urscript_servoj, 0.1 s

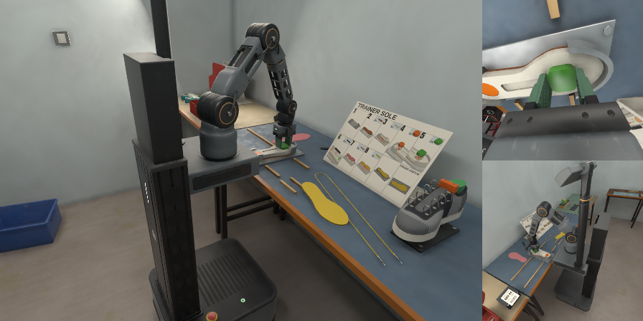R joints -13 37 117 3 24 103, 450 92 54, 2 3 -100, 100 -6 2, 43. Torso joints 519. Base. Camera -367 -874 599, 46 76 -45, 86 -51 1
servoj([-0.2197, 0.6526, 2.0461, 0.0584, 0.4152, 1.7976])
rq_move(139)
set_torso([0.519])
set_base([0.000, 0.000, 0.0000])

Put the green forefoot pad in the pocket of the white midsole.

servoj([-0.2293, 0.6751, 2.0232, 0.0173, 0.4372, 1.8480])
rq_move(166)
set_base([0.000, 0.000, 0.0003])
